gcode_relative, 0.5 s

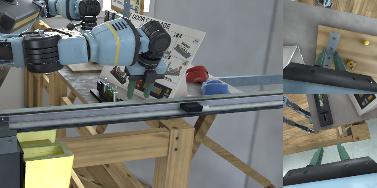R 594 -197 108, -18 33 -93, 88 48 0, 45. L 327 395 58, 0 0 -100, -43 90 0, 27. Base. Camera 674 -1553 555, -5 95 -31, 99 8 8

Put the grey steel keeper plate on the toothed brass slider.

T2 G91 G1 X10.9 Y-42.9 Z33.4 A-0.1 B-0.3 C-16.3 S1.0
